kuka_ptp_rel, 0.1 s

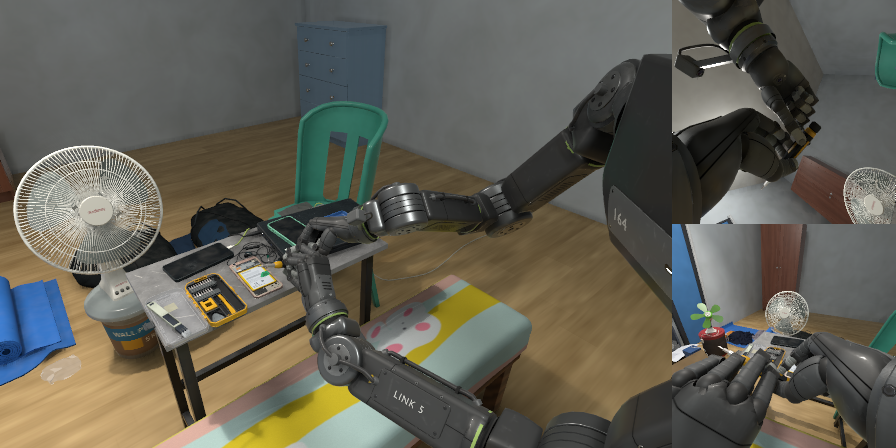R joints 18 31 -34 119 -9 -77 100, 549 -171 181, 53 34 -77, 67 -72 14, 3, tips 14 29 104, 15 50 105, 5 38 52, -9 36 47, -18 35 43. L joints 21 -6 -32 68 -37 32 15, 566 -146 189, 80 -58 -18, 17 51 -84, 11, tips 13 -27 104, 20 -51 106, 5 -49 105, -8 -34 52, -17 -33 47. Torso joints 621. Camera 416 414 602, 11 -86 -50, -99 -12 0

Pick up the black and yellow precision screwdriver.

R: GRIP(1.6)
R: SET_thumb({thumb_x -0.1, thumb_y -4.6, thumb_z 1.0})
R: SET_index({index_x -0.1, index_y 4.6, index_z 1.1})
L: GRIP(0.0)
L: SET_little({little_x -0.7, little_y 0.0, little_z -1.5})
